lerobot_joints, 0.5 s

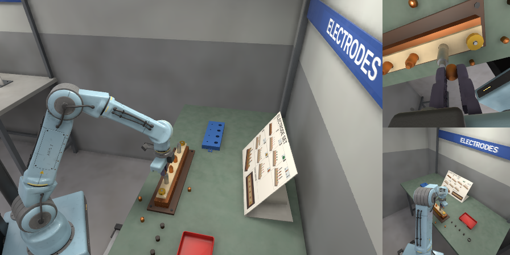R joints -22 26 -26 105 -3 61 14, 536 21 1016, 0 0 -100, -66 -75 0, 14. Torso joints 514. Base. Camera 361 -713 1734, 31 77 -56, 92 -38 -1
{"j1.pos": -21.6, "j2.pos": 25.6, "j3.pos": -25.6, "j4.pos": 104.9, "j5.pos": -2.7, "j6.pos": 61.2, "j7.pos": 14.3, "grip.pos": 20, "t1.pos": 514.1, "forward.pos": 0.0, "left.pos": 0.0, "turn_left.pos": 0.0}

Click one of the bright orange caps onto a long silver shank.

{"j1.pos": -21.0, "j2.pos": 27.1, "j3.pos": -23.7, "j4.pos": 103.0, "j5.pos": -3.2, "j6.pos": 61.5, "j7.pos": 10.6, "grip.pos": 0, "t1.pos": 514.1, "forward.pos": 0.1, "left.pos": 0.1, "turn_left.pos": 0.0}
